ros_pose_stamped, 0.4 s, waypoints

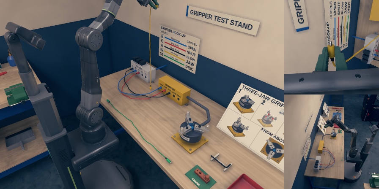R 586 48 1494, 72 6 -70, -69 -6 -72, 13. Base. Camera -210 -913 1764, 47 66 -59, 81 -59 -2
pose: {position: {x: 0.5856, y: 0.0480, z: 1.4944}, orientation: {x: -0.678, y: 0.623, z: -0.264, w: 0.287}}
gripper: {position: 0.0125}
base: {forward: 0.0000, left: 0.0000, turn_left: 0.000}

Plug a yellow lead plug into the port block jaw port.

pose: {position: {x: 0.5855, y: 0.0480, z: 1.4945}, orientation: {x: -0.678, y: 0.623, z: -0.264, w: 0.288}}
gripper: {position: 0.0000}
base: {forward: -0.0001, left: 0.0000, turn_left: 0.000}
